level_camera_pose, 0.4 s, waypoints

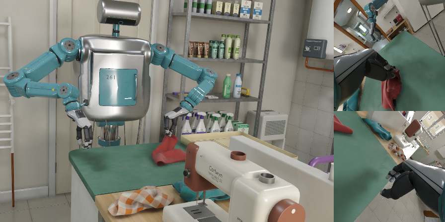R -305 460 1367, 0 100 0, 67 0 -74, 36, tips 15 22 124, 21 72 126, 4 72 126. L 42 461 1610, -13 99 -9, 80 16 58, 0, tips 14 -41 125, 22 -48 125, 2 -48 125. Base. Camera 1417, 2 21 98, 100 -7 0
R424615592500600500567500426036t500500500i500500500m500500500 L511615652487599491580516558000t500500500i500500500m500500500 B500500500

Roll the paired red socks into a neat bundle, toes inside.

R424615592500600500567500426035i500501500 L509613653486598490580517558000t505466483i496522488m503509495
